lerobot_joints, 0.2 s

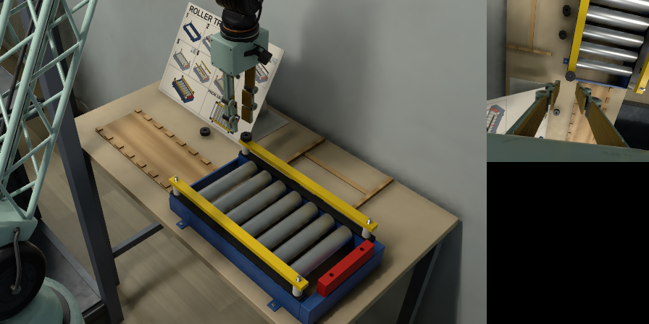R joints -12 30 108 0 42 99, 724 143 167, 0 0 -100, -100 -5 0, 44. Torso joints 55. Camera -42 -694 990, 52 55 -65, 73 -68 0
{"j1.pos": -11.6, "j2.pos": 29.7, "j3.pos": 108.2, "j4.pos": 0.1, "j5.pos": 42.2, "j6.pos": 98.8, "grip.pos": 25, "t1.pos": 54.8}

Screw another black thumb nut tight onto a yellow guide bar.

{"j1.pos": -14.6, "j2.pos": 31.5, "j3.pos": 106.9, "j4.pos": 0.1, "j5.pos": 41.6, "j6.pos": 86.1, "grip.pos": 25, "t1.pos": 54.7}
